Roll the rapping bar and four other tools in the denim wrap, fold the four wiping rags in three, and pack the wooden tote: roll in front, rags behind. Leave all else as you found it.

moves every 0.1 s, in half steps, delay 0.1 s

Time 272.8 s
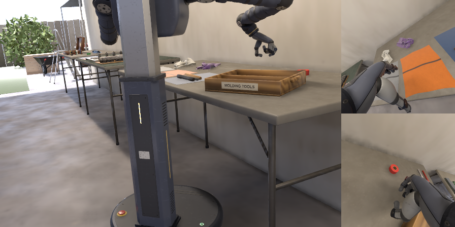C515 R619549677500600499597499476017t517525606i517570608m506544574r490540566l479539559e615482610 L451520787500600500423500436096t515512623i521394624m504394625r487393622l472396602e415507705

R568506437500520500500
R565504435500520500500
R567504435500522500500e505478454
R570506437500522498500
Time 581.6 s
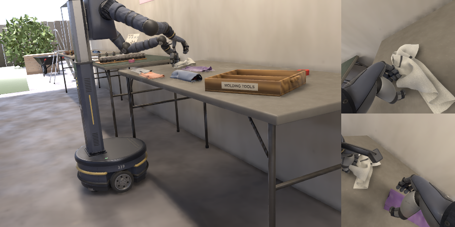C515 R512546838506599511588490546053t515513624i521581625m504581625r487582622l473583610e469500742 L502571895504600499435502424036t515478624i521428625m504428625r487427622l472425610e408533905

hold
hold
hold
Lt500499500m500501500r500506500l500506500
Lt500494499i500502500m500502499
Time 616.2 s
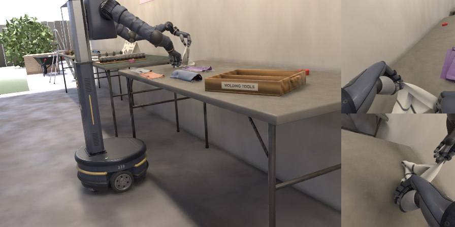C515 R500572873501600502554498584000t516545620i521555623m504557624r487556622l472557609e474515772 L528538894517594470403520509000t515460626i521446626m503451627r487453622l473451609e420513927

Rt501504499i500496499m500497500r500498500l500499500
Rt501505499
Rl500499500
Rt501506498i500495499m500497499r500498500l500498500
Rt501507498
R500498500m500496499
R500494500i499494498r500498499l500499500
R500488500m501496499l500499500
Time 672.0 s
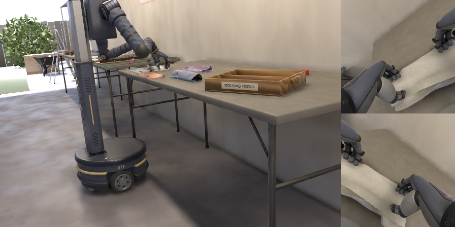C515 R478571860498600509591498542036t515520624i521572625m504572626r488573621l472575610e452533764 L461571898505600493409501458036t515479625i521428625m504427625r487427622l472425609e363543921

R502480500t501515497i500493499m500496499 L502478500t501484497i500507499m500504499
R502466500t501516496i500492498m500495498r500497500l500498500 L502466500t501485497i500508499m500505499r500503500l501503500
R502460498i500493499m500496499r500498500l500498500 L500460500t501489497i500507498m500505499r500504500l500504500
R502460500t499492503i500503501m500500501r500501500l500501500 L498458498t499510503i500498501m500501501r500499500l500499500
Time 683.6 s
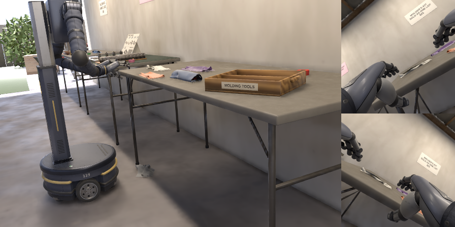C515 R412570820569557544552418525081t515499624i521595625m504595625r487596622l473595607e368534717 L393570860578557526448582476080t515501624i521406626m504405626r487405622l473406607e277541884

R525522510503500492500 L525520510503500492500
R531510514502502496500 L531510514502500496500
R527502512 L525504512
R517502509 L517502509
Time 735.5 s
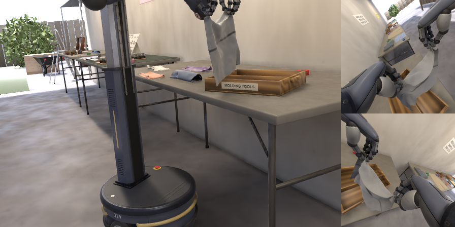C515 R535492583515599506597486478000t515544622i522557625m504552623r488550622l473552609e434471552 L560491620499599485445512583000t517458622i521443625m504443625r487448622l472447610e543483719

B500500516
B500500527
R504500502 B500500536
L504502502 B500500544
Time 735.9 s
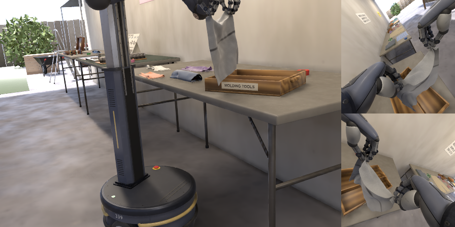C515 R538491587515599506597486482000t515544622i522557625m504552623r488550622l473552609e439471551 L562491624500599485442512581000t517458622i521443625m504443625r487448622l472447610e541483723

L502500504 B500500551
B500500559
B500500565
R500500502 B500500570
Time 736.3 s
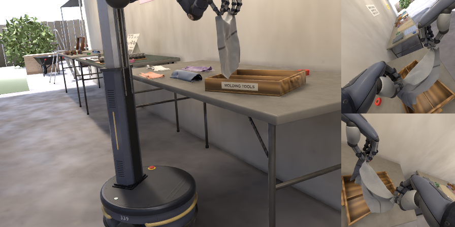C515 R549491601514599508599486497000t515544622i522557625m504552623r488550622l473552609e457471551 L568491642502599485431512571000t517458622i521443625m504443625r487448622l472447610e532483736

R502500502 L500500502500498500500 B500500575
B500500579
B500500582
B500500583
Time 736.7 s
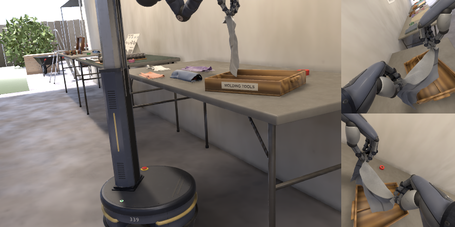C515 R562491624512599511597486518000t515544622i522557625m504552623r488550622l473552609e483471555 L571491668506599486416512554000t517458622i522443625m504443625r487448622l472447610e516483752

B500500584
B500500583
B500500581
B500500579
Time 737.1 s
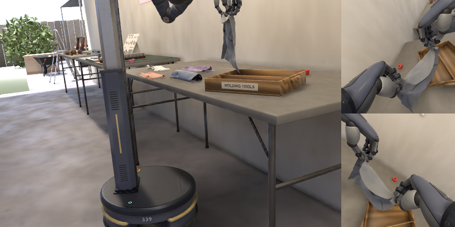C515 R570491653509599514590486542000t515544622i522557625m504552623r488550622l473552609e510471567 L567491698509599488406512531000t517458622i522443625m504443625r487448622l472447610e493483766

B500500575
B500500570
B500500564
B500500558
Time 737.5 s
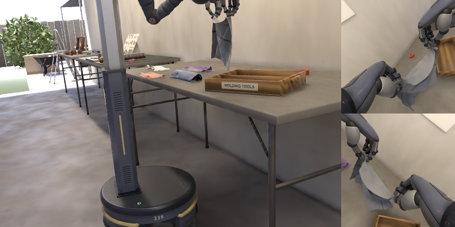C515 R570491680505599515578486561000t515544622i522557625m504552623r488550622l473552609e531471583 L558491724511599490401512510000t517458622i522443625m504443625r487448622l472447610e471483773

B500500551
B500500543
R500500498 L502500498 B500500535
B500500526
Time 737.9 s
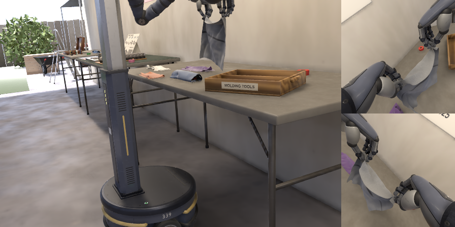C515 R567491699503599516568486572000t515544622i522557625m504552623r488550622l473552609e544471596 L548491740513599492401512494000t516458622i522443625m504443625r487448622l472447610e455483775

B500500516
R502500496 L502500496500502500500 B500500507
hold
hold
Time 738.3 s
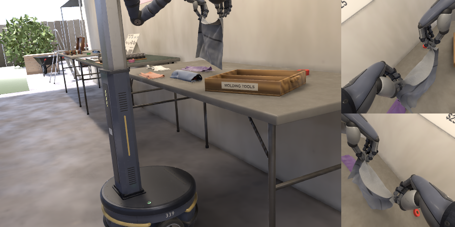C515 R566491705502599516564486576000t515544622i522557625m504552623r488550622l473552609e547471601 L545491745513599493401512489000t516458622i522443625m504443625r487448622l472447610e449483775

hold
hold
hold
hold
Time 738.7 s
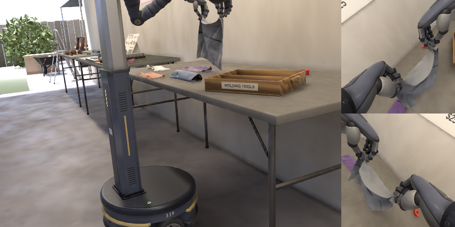C515 R566491705502599516564486576000t515544622i522557625m504552623r488550622l473552609e547471601 L545491744513599493401512490000t516458622i522443625m504443625r487448622l472447610e449483775

hold
hold
hold
hold
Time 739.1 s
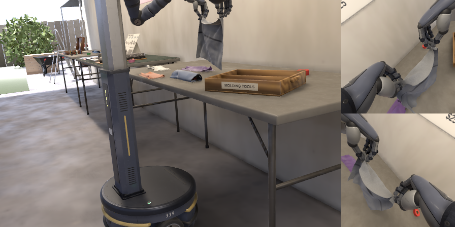C515 R566491705502599516564486576000t515544622i522557625m504552623r488550622l473552609e547471601 L545491744513599493401512490000t516458622i522443625m504443625r487448622l472447610e449483775

hold
hold
hold
hold
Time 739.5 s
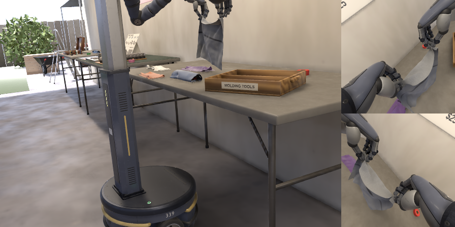C515 R566491705502599516564486576000t515544622i522557625m504552623r488550622l473552609e547471601 L545491744513599493401512490000t516458622i522443625m504443625r487448622l472447610e449483775

hold
hold
hold
R508500505 L508502503
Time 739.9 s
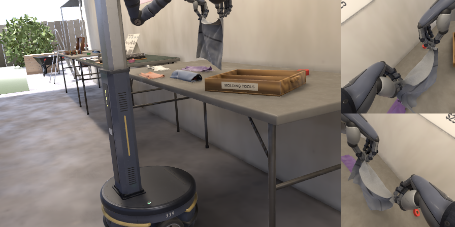C515 R566491705502599516564486576000t515544622i522557625m504552623r488550622l473552609e547471601 L545491744513599493401512490000t516458622i522443625m504443625r487448622l472447610e449483775

R521500511500500498500 L519506509502500498500
R540502521502502494500 L535512517504500496500
R556502532503502492500 L550516524504498494500
R567506537503502492500 L560518530506498494500
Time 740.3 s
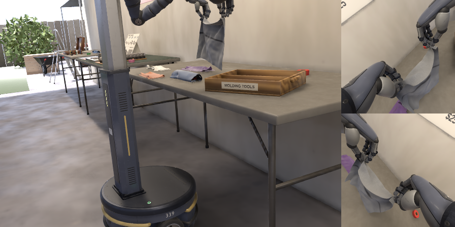C515 R570491707504599517564485575000t515544622i522557625m504552623r488550622l473552609e548471603 L549493746514599494401514490000t516458622i522443625m504443625r487448621l472447610e451483775

R571506539503502492500 L564518531505498492500
R571506539503502490500 L564516531505498492500
R571504539503502490500 L562516532505498492500
R571504537503502490500 L562516532505500492500
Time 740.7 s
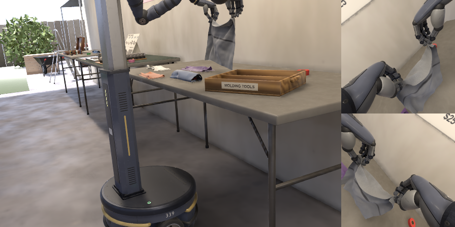C515 R585493716510598518564479574000t515544622i522557625m504552623r488550622l473552609e551471611 L562496753519598498402519489000t516458622i522443625m504443625r487448622l472447610e458483774

R573504535503502490500 L563518534505498492500
R573504535503502490500 L562516532505498492500
R573506535503502490500 L562518530505498492500
R571506535503502490500e515486543 L562516530505498492500
